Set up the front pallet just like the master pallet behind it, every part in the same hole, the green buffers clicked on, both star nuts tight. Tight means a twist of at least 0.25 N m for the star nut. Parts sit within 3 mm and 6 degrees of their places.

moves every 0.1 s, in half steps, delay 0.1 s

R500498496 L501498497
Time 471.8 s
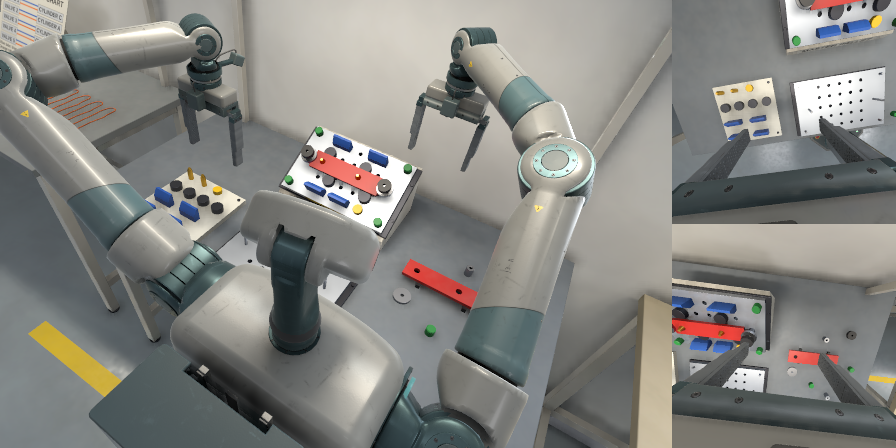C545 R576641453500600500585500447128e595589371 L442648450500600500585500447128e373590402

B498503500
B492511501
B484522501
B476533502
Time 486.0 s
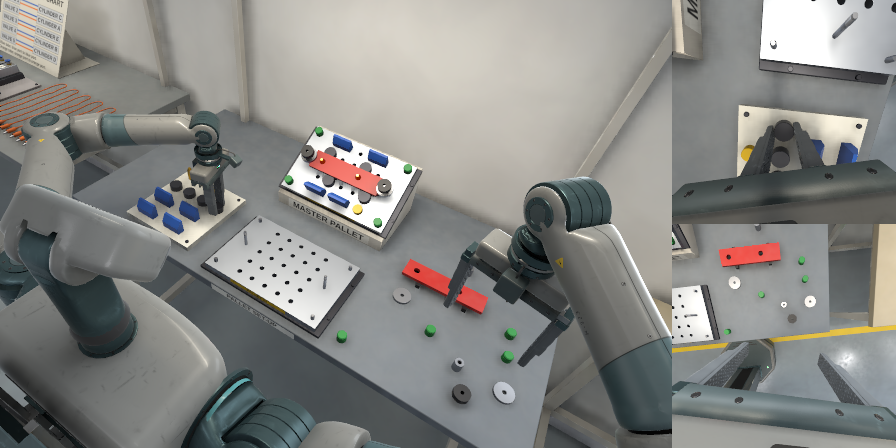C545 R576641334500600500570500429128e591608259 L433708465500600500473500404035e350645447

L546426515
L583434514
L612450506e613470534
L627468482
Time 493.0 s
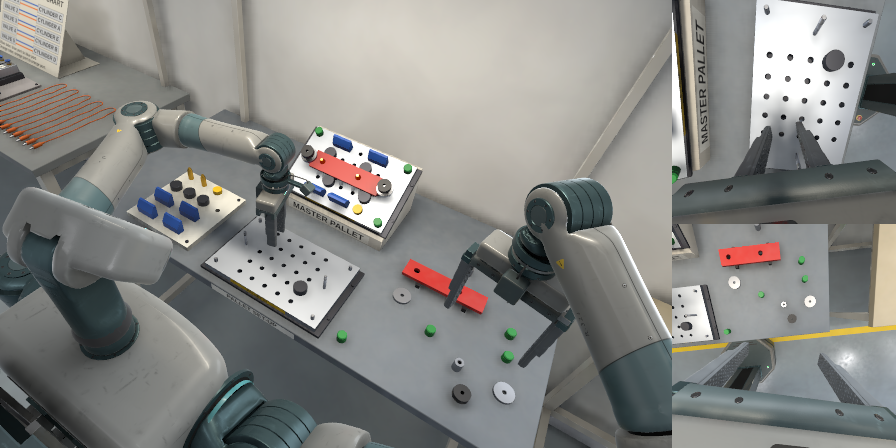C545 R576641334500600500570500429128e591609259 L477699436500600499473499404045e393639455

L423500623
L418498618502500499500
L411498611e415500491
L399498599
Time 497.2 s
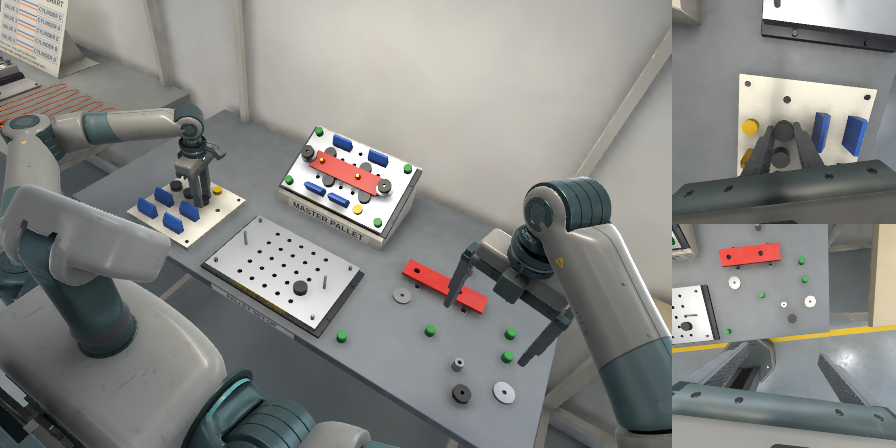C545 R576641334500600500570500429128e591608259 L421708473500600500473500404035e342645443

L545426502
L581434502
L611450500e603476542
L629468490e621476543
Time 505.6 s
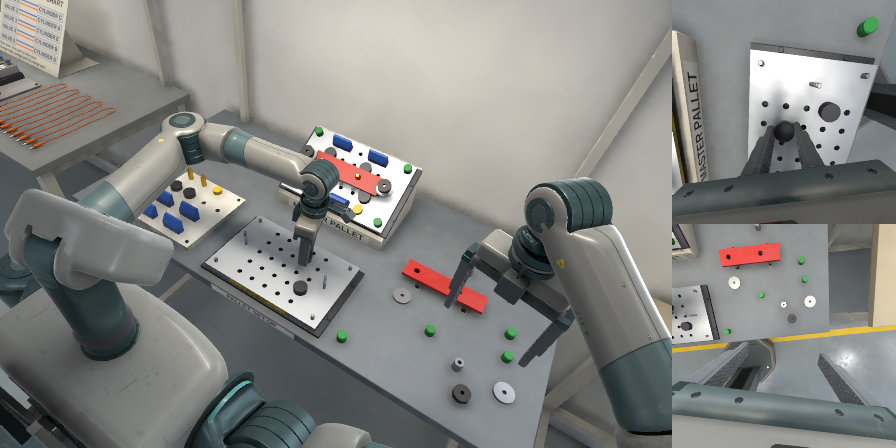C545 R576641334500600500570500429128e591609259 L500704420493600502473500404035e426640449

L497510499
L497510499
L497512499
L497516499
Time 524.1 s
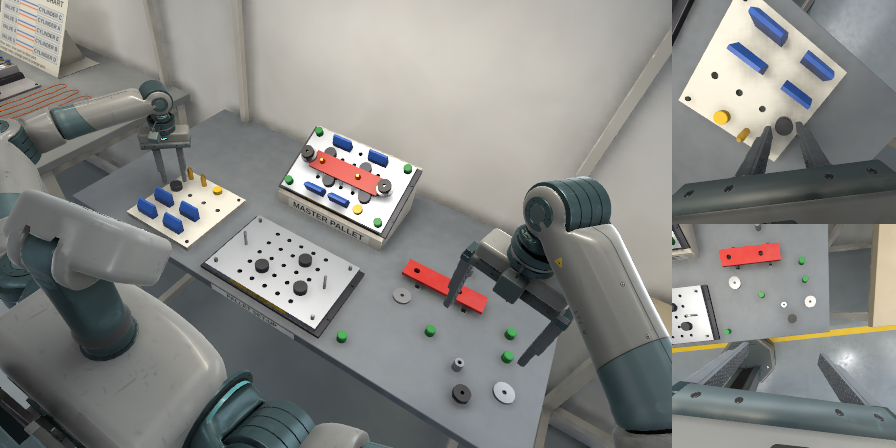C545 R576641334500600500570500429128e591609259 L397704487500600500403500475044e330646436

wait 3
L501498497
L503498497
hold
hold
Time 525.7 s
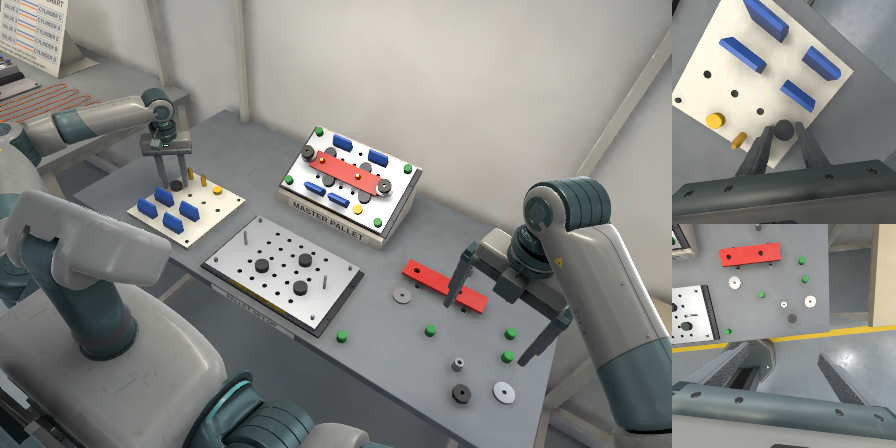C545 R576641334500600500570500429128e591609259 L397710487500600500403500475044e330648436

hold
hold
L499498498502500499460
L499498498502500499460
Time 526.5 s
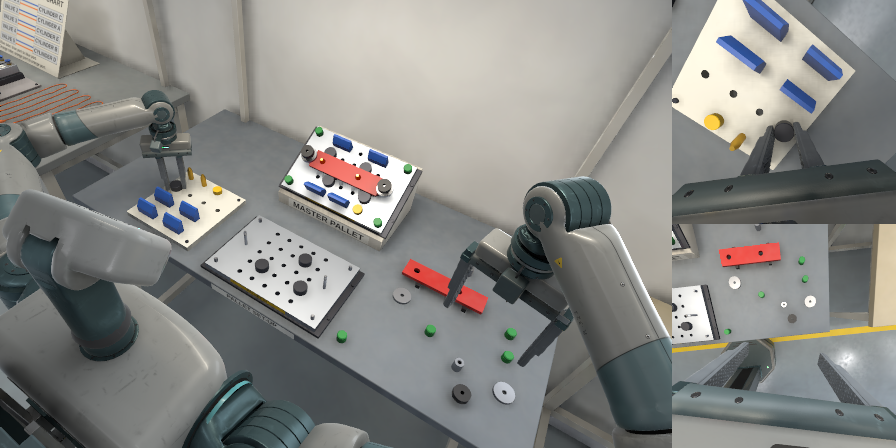C545 R576641334500600500570500429128e591609259 L397711487500600500403500475035e330648435

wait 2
L499478498
L503456497
L517430495e515476509
L539418490e534470522
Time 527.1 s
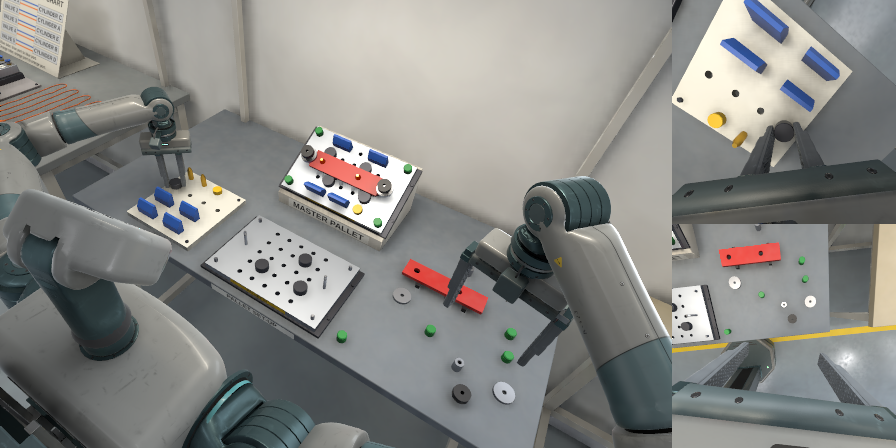C545 R576641334501600500570500429128e591609259 L398706486500600500403500475035e330646436

L576428484e555474535
L605448481e574478544
L627470475
L637486473
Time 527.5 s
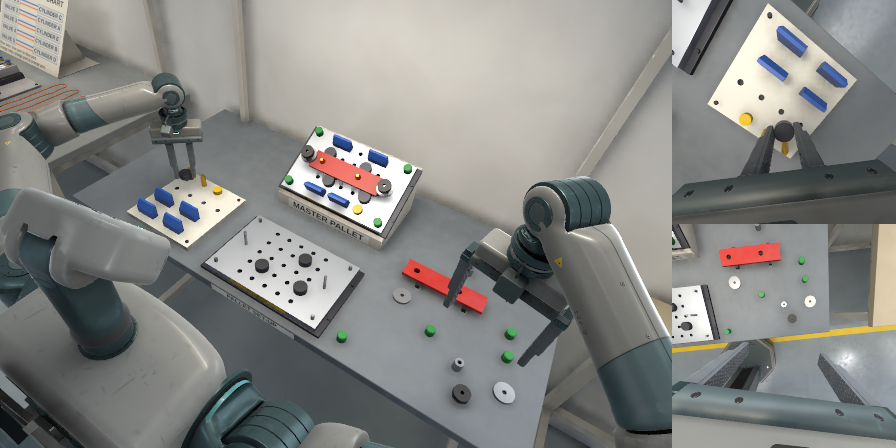C545 R576641334501600500570500429128e591609259 L413696484500600500403500475035e340642442

L637492469
L637496464
L633498455
L631498445e601492532
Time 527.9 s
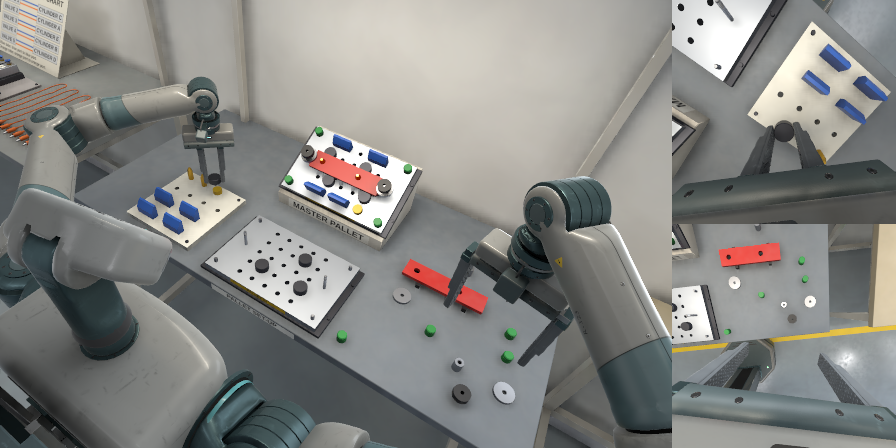C545 R576641334500600500570500429128e591609259 L432696480499600500403499475035e352642448

L624498433
L618496420
L608496407
L597498397
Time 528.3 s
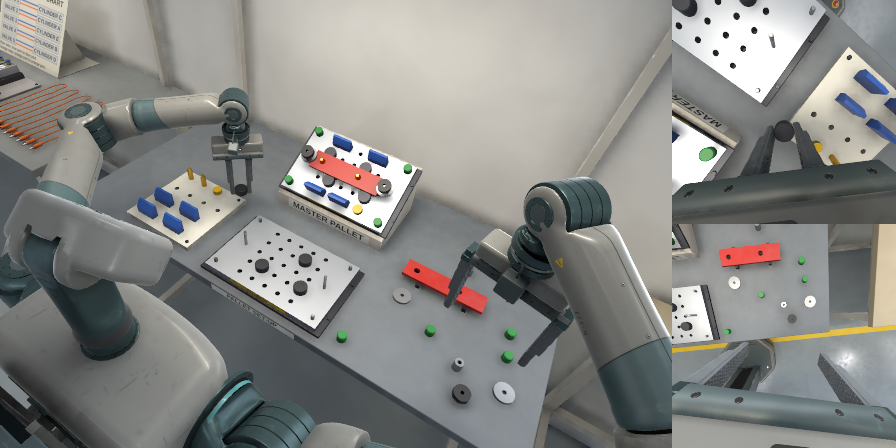C545 R576641334500600500570500429128e591609259 L455696467499600500403499475035e372641453

L584498387
L574500380e578492508
L564504381
L553510387
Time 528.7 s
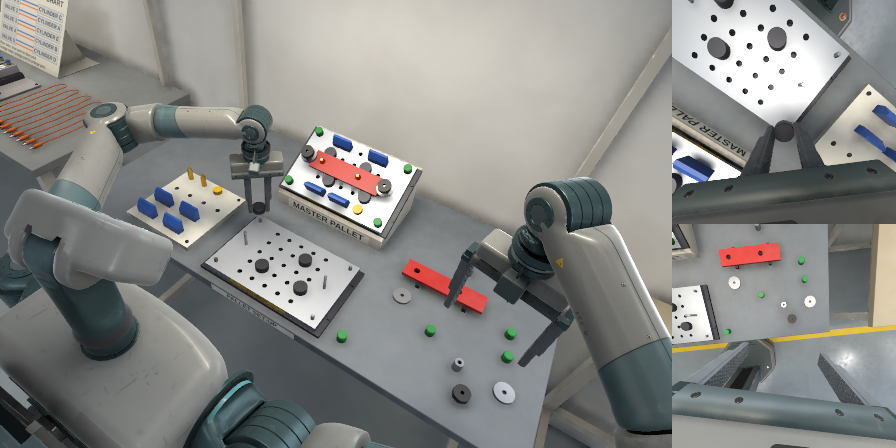C545 R576641334500600500570500429128e591609259 L468696448500600500403500475035e385640455

L541522408
L531532430
L517536458
L507532477
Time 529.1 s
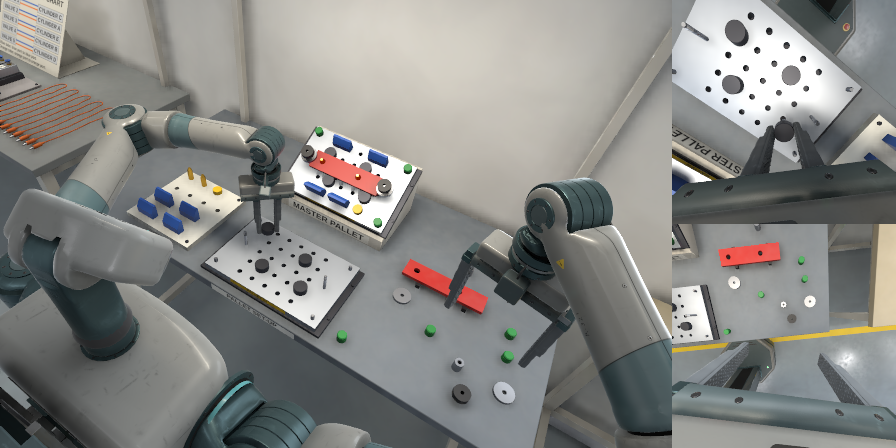C545 R576641334500600500570500429128e591609259 L475701436500600500403500475035e392642455

L500520491
hold
hold
hold
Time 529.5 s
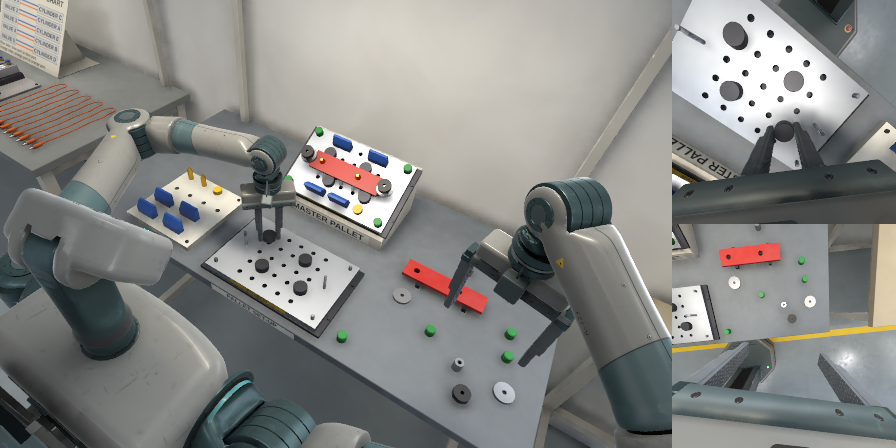C545 R576641334500600500570500429128e591609259 L475703435500600500403500475035e393644455

hold
hold
L496498500
hold
L496498500
L496498502
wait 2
L497498499
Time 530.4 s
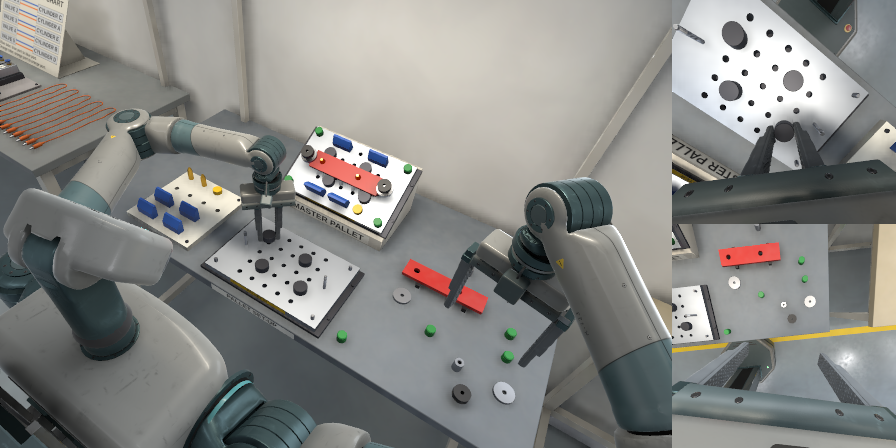C545 R576641334500600500570500429128e591609259 L475704435500600500403500475035e393644455

hold
L497500499
L496502500502500499500
L496506500
L496508500
L497510499
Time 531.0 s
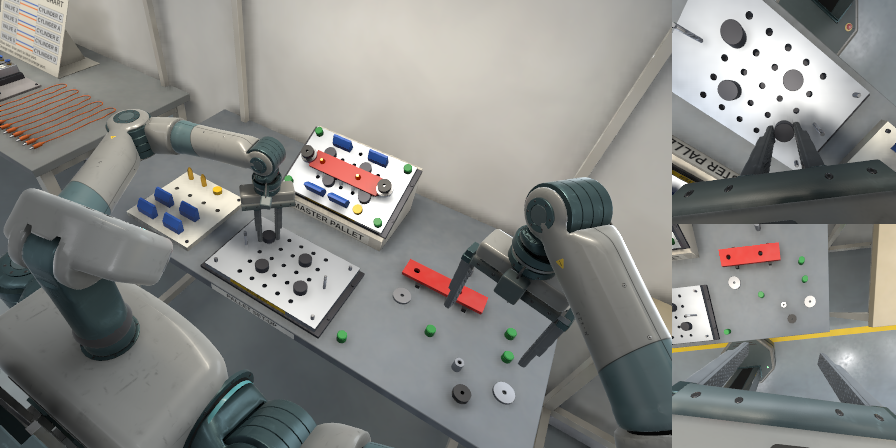C545 R576641334500600500570500429128e591609259 L474705435500600500403500475035e392645455

L497512499
L497512499
L497512499
L497512499
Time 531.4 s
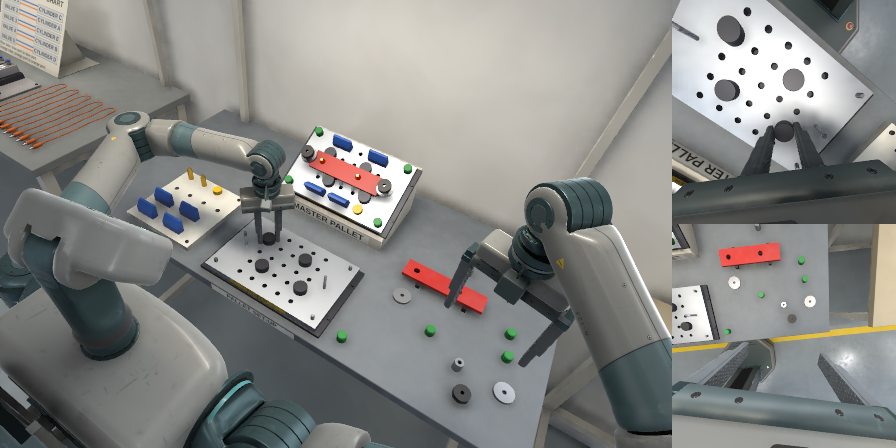C545 R576641334500600500570500429128e591609259 L475707435500600500403500475035e392646455

L497510499
L497506499
hold
hold
L497502499500500500510
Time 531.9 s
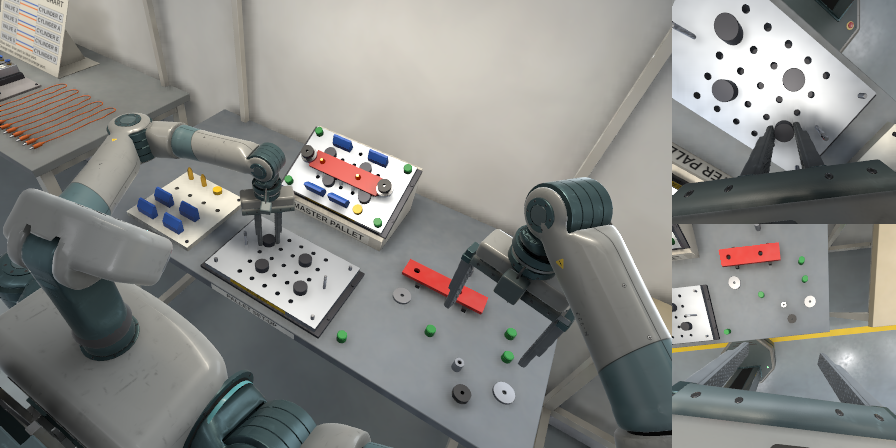C545 R576641334500600500570500429128e591609259 L475708435500600500403500475035e392647455

L496500500500500500509
hold
hold
hold
hold
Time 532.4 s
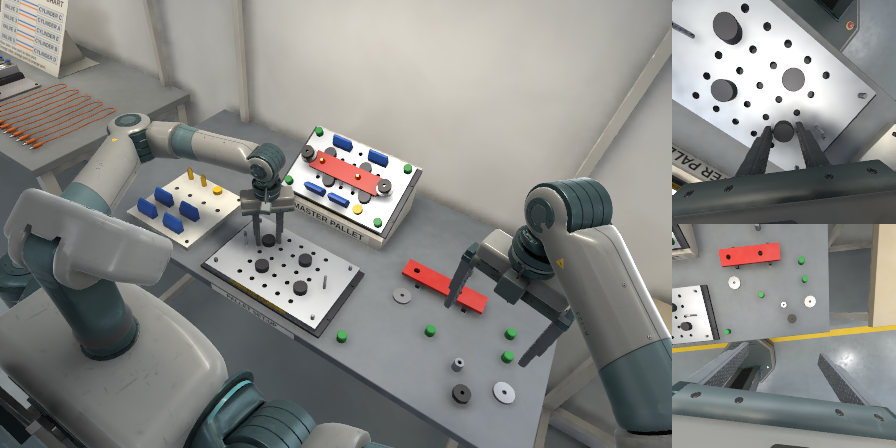C545 R576641334500600500570500429128e591609259 L474708435500600500403500475044e392647455

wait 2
L498480501
L494460502
L482442514500504500500
L463436531500506500500
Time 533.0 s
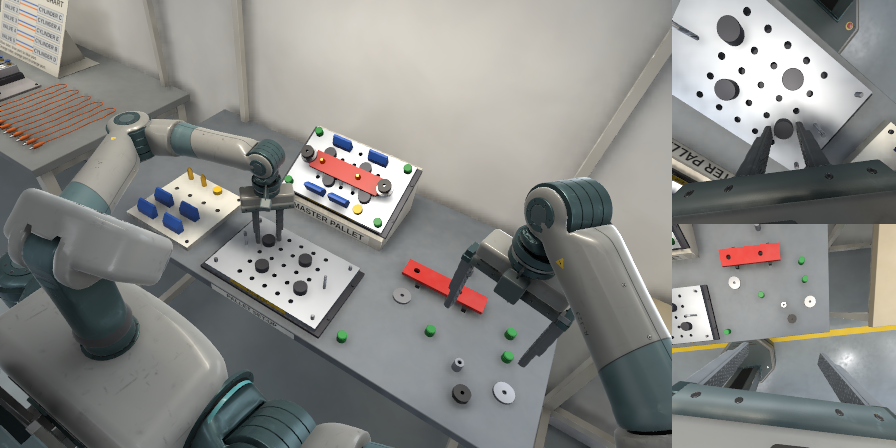C545 R576641334500600500570500429128e591609259 L474705435500600501403500476044e392646455

L440446557500512500500
L418458577500518500500
L403474592500522500500e399492489
L397484599500526500486e398498486
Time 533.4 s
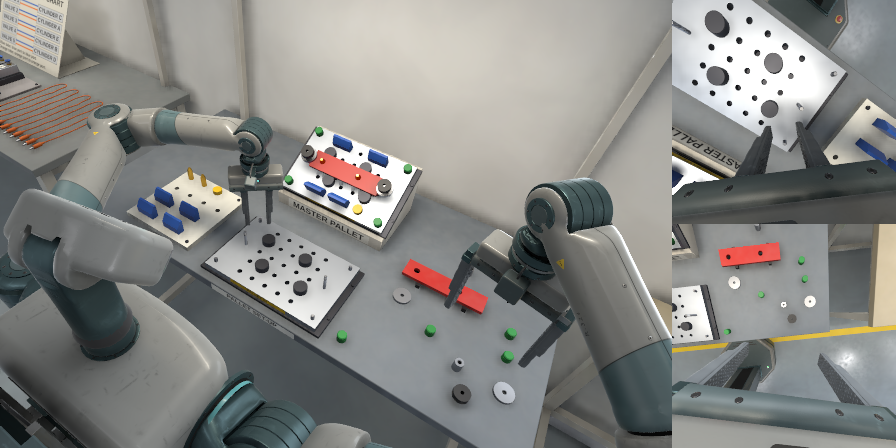C545 R576641334500600500570500429128e591609259 L463696447500600500401500484044e379641454

L397490599500530500500e401500482
L397494599500532500500e413504481
L397498599500532500500e414506478
L397498599500532500500
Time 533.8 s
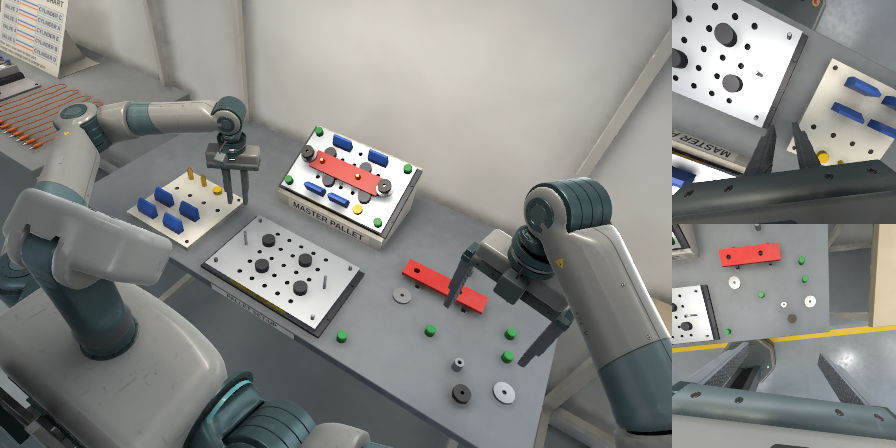C545 R576641334500600500570500429128e591609259 L446695463500600500400500502030e363641451

L395500600501530502500
L397500599503530501500
L402500595503526501500
L409502587502522499500
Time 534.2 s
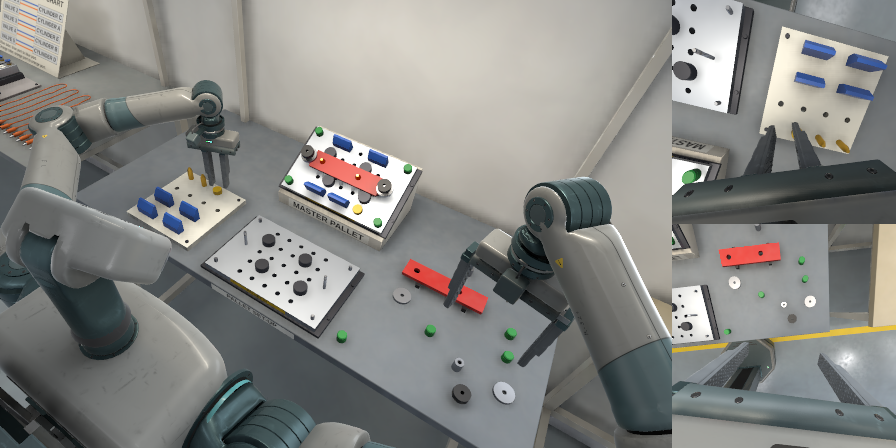C545 R576641334500600500570500429128e591609259 L432695477500600500401500516030e355642449

L422504576502518499500
L435506561501512502500
L455510541501508502500e489498494
L474514525
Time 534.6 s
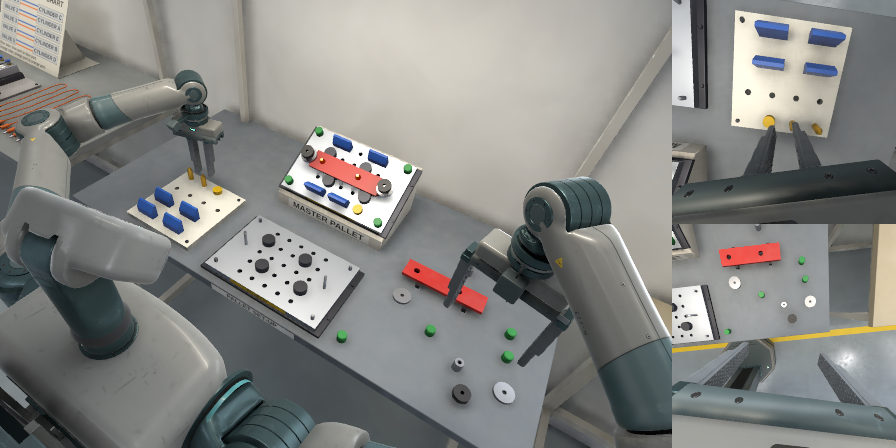C545 R576641334500600500570500429128e591609259 L419697490500600499404500526030e348643446

L488510512
hold
L497500499502500499500
hold
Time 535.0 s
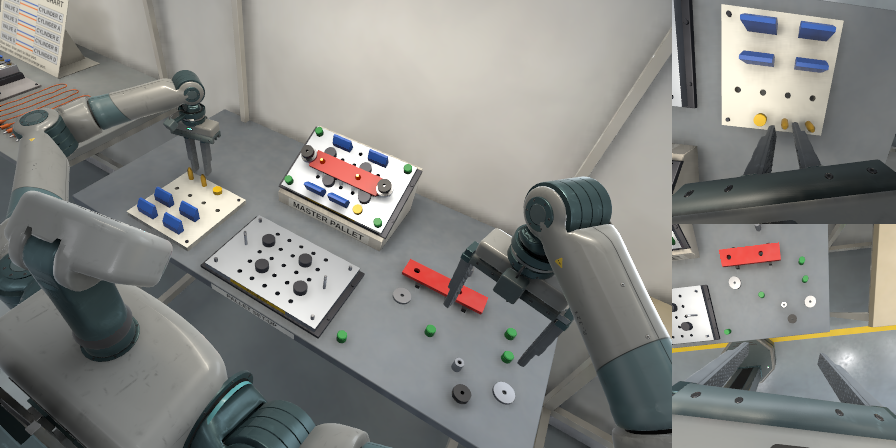C545 R576641334500600500570500429128e591609259 L417698492500600500404500527030e347643446

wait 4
L501498497
hold
hold
L498518501
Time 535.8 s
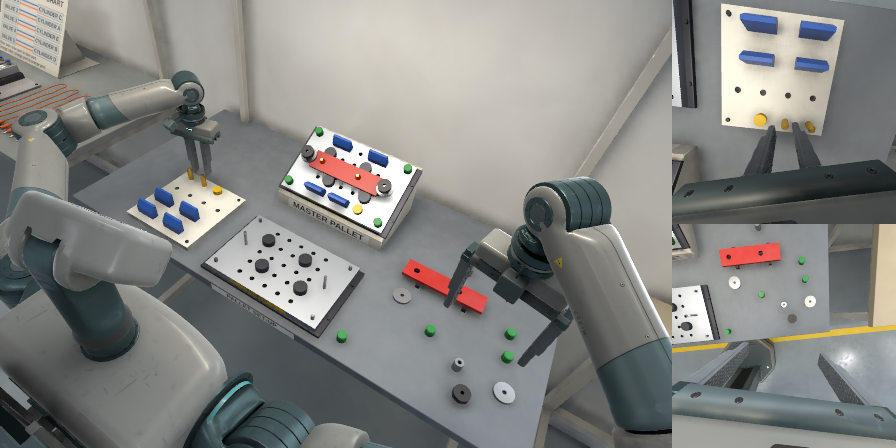C545 R576641334500600500570500429128e591609259 L417698492500600500404500527030e347643445

L496536502
L496552502
L496554502
L497544499
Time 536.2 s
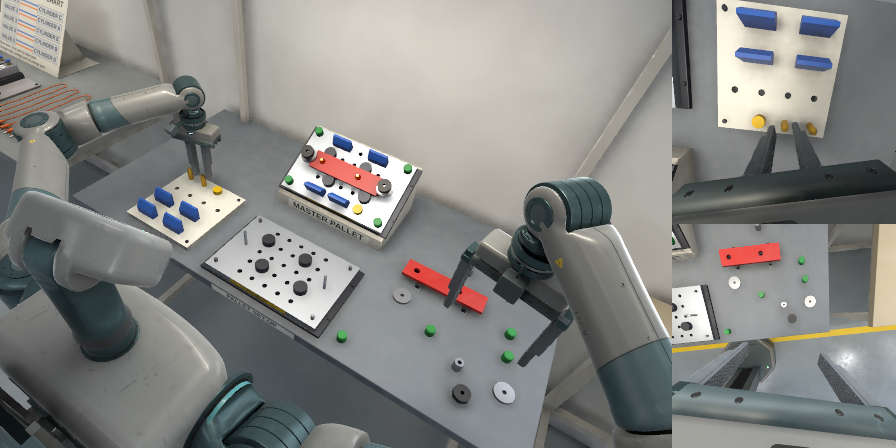C545 R576641334500600500570500429128e591609259 L417704492500600500404500527030e347646445

L499530498
L499514498
hold
hold
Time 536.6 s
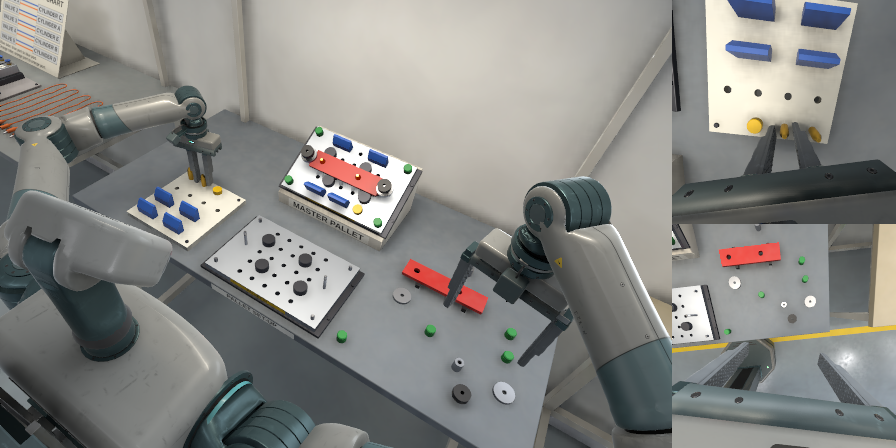C545 R576641334500600500570500429128e591609259 L417709492500600500404500527030e346648445

L499500498500500500470
hold
L499498498
hold
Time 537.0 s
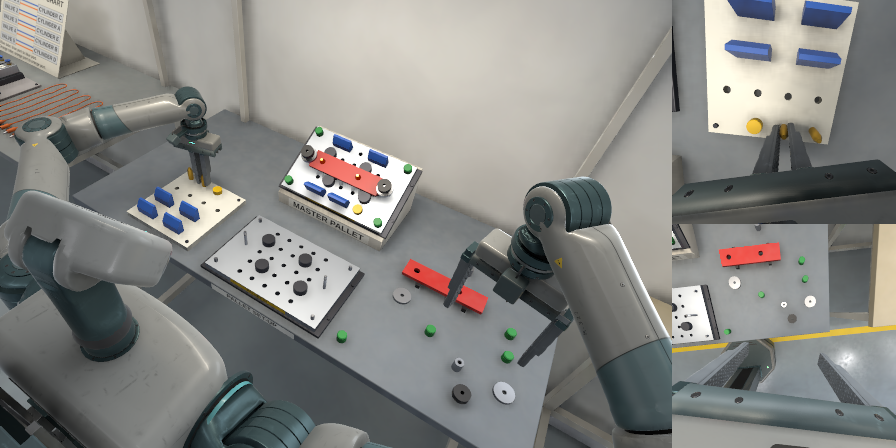C545 R576641334500600500570500429128e591609259 L417709492500600500404500527015e346648445

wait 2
L499478498
L502458495
L516436482
L532426464
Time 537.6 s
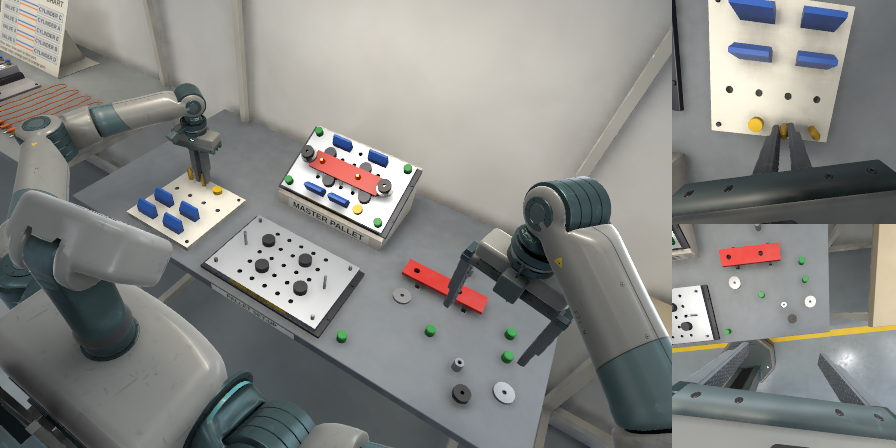C545 R576641334500600500570500429128e591609259 L418704492500600500404500527015e347646445

L556434439
L576448419e540478517
L589468404e547480519
L595480398
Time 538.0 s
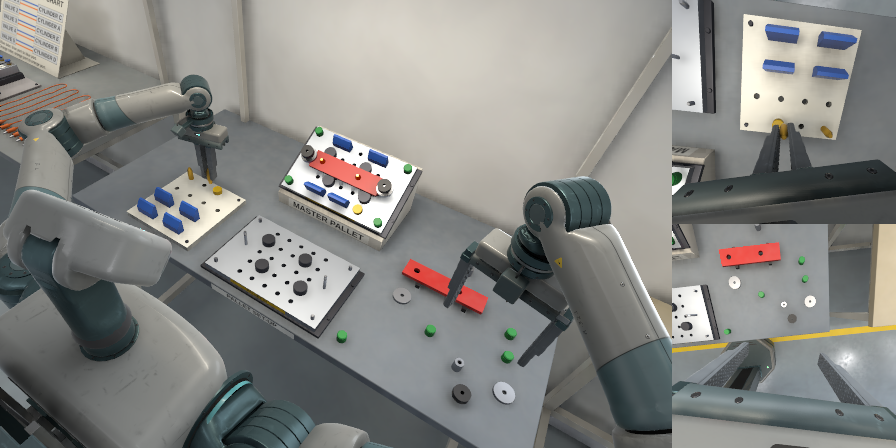C545 R576640334501600500570499429128e591608259 L429695481500600501404500527015e351642447

L596492395
L599494396
L596496395
L596498395e584496522
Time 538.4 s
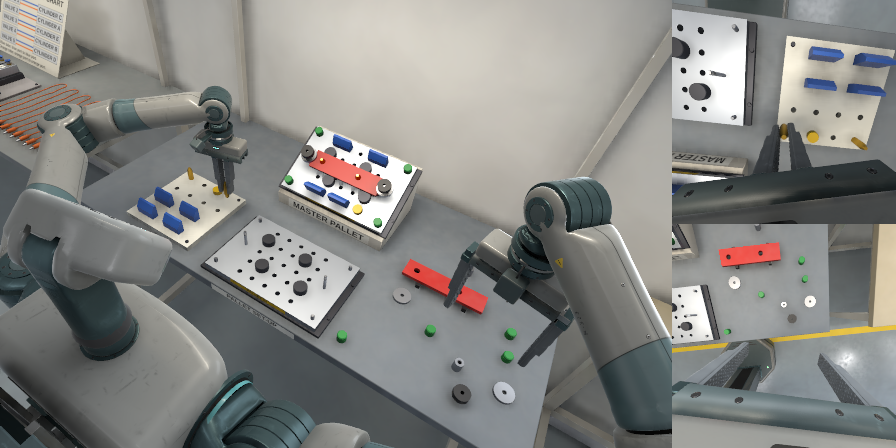C545 R576641334500600500570500429128e591609259 L445694464500600501404500527015e362642451

L596498395e594490520
L596498395
L596498395
L597498397
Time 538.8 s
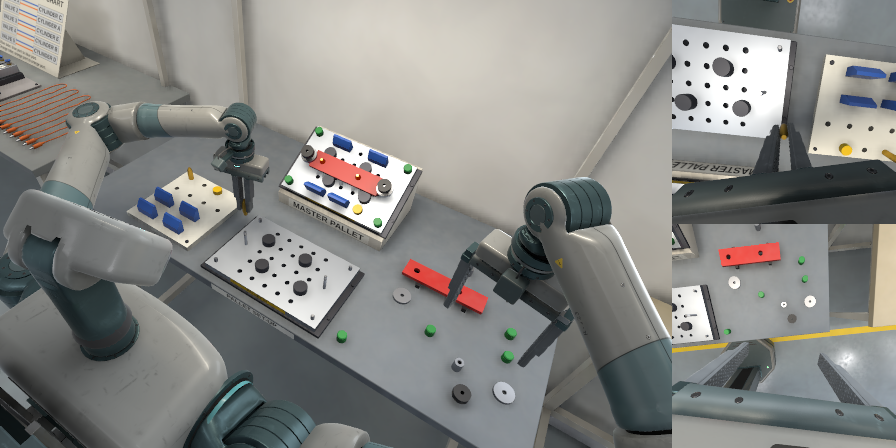C545 R576641334500600500570500429128e591609259 L459694449500600501404499527015e373640453

L599500396
L597500397
L596502395e623488497
L594502396e629492490
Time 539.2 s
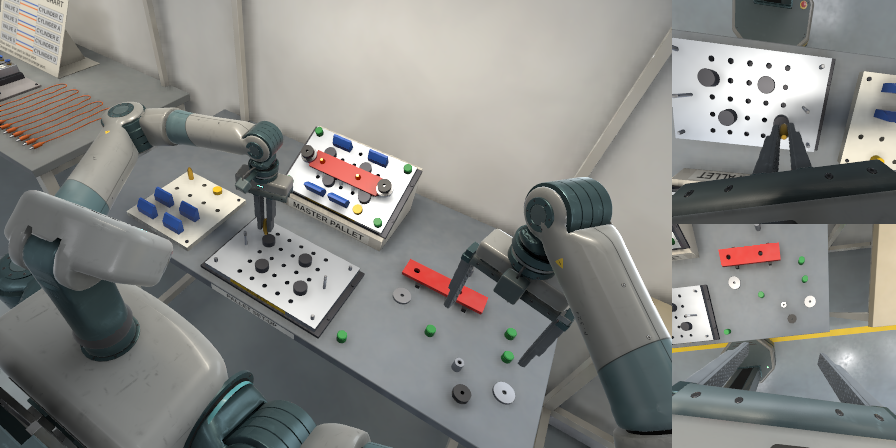C545 R576641334500600500570500429128e591609259 L477695431500600500404500527015e397639455

L590508400e624496485
L585514409e612502482
L569524424e594508481
L553530442e573518483
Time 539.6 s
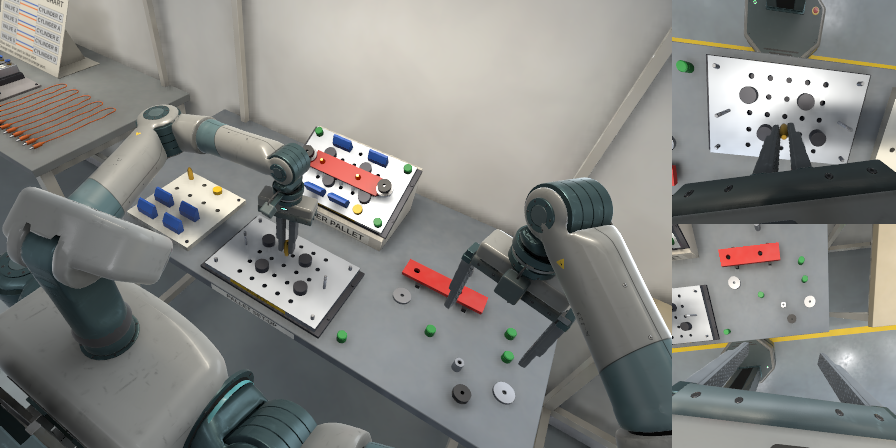C545 R576641334500600500570500429128e591609259 L490696417499600500404499527015e412638453

L531530465
L514528481
L503518492
hold
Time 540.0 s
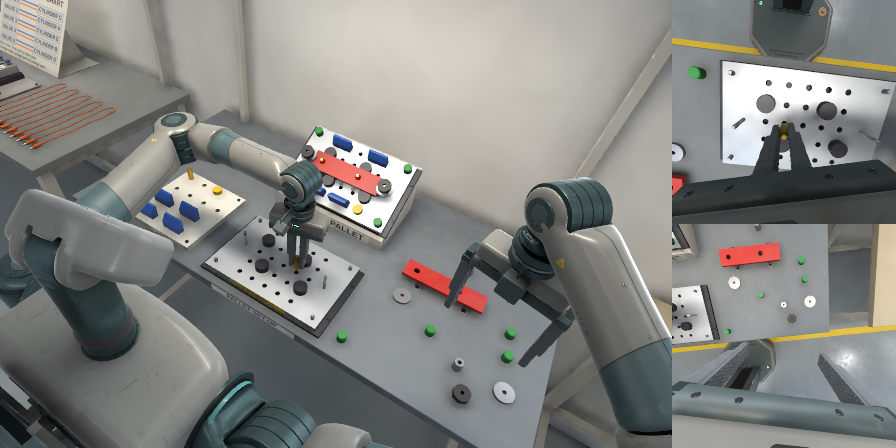C545 R576641334500600500570500429128e591609259 L496701411500600500404500527015e421641451

L497502499
hold
hold
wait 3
L496498500
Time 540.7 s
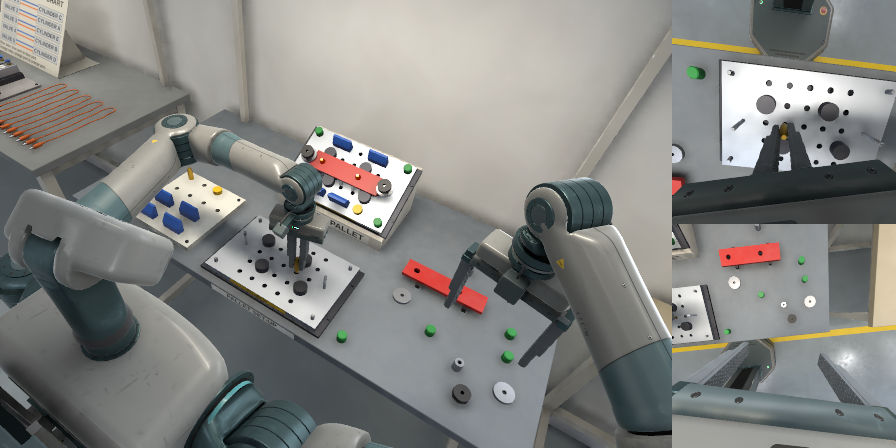C545 R576641334500600500570500429128e591609259 L496702411500600500404500527015e421642451

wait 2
L496500500
L496502500
L494504502
L496506502
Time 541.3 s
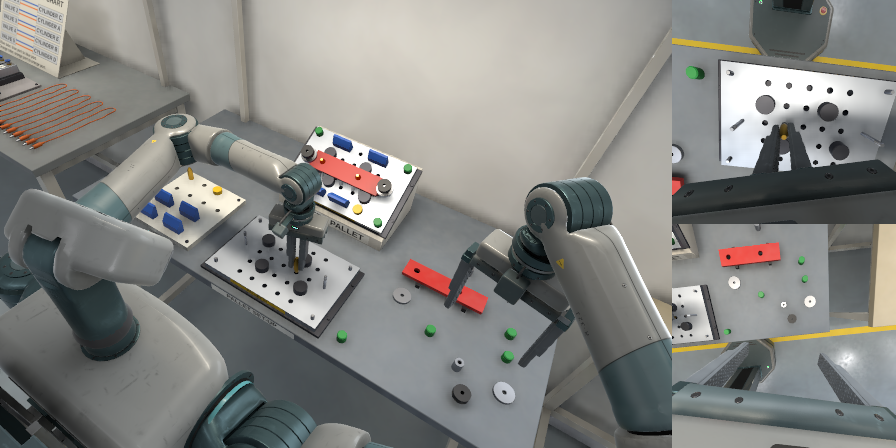C545 R576641334500600500570500429128e591609259 L495703411500600500404500527015e421642451

L496510500
L497512499
L497512499
L496512500
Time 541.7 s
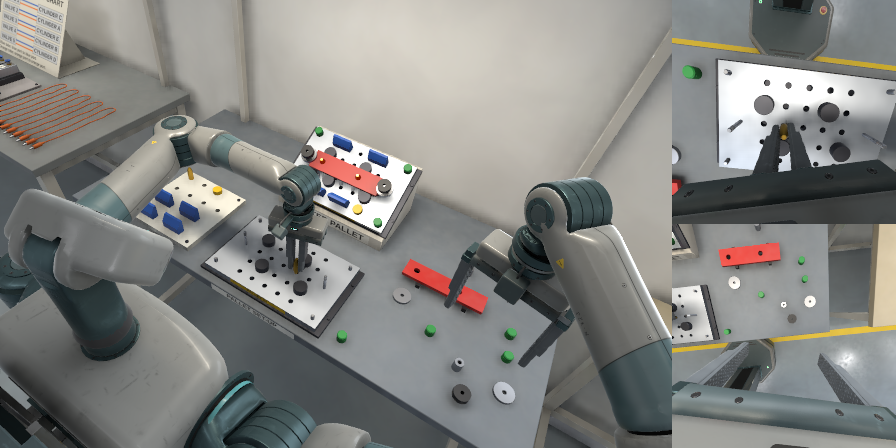C545 R576641334500600500570500429128e591609259 L495704411500600500404500527015e420644451

L496510500
L496512500
hold
L497506499
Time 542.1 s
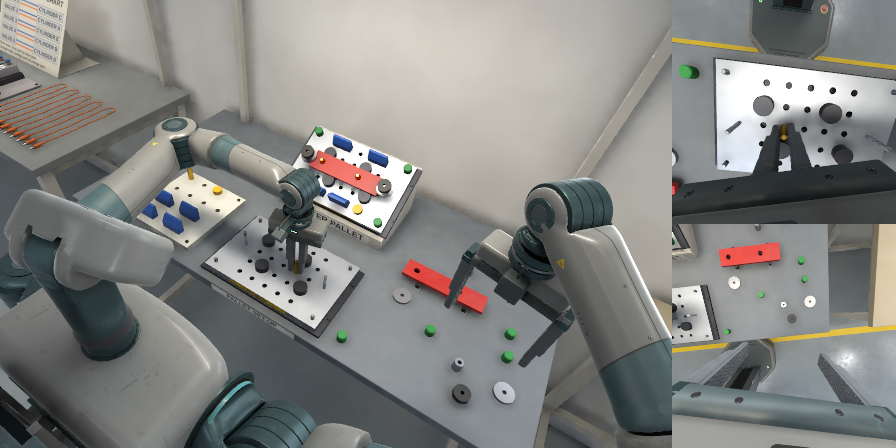C545 R576641334500600500570500429128e591609259 L495707411500600500404500527015e420645451

hold
hold
L496502502501500502510
L496500502
hold
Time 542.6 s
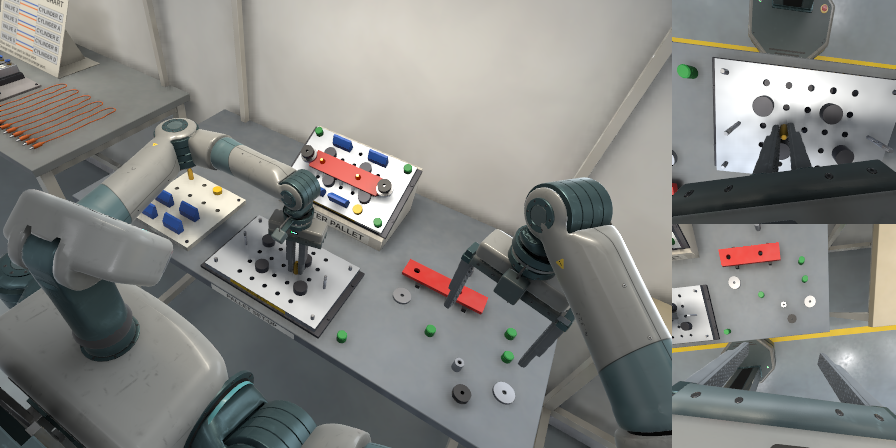C545 R576641334500600500570500429128e591609259 L495707411500600500404500527023e420645451

hold
hold
hold
hold
